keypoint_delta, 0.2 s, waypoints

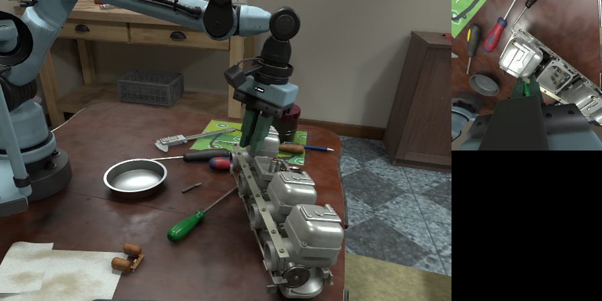R 56 288 565, -18 98 -1, 80 14 -58, 14. Camera 424, 1 48 88, 100 -3 0

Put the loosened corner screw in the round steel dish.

R500500500505501498496499505
